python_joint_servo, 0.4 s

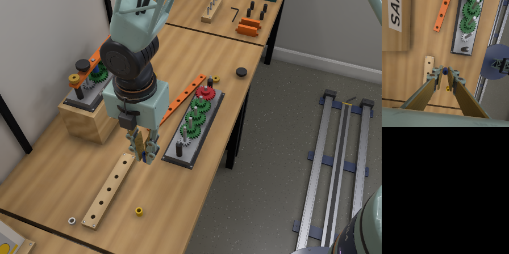R joints 1 37 121 2 21 87, 677 -7 106, 1 1 -100, -100 0 -1, 17. Torso joints 155. Camera 379 448 878, 22 -58 -78, -94 -35 0
arm.servo_j([0.017, 0.649, 2.114, 0.034, 0.369, 1.518])
arm.gripper.move(0.017)
torso.move(0.155)

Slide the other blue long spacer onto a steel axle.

arm.servo_j([0.151, 0.593, 2.150, 0.004, 0.401, 1.414])
arm.gripper.move(0.000)
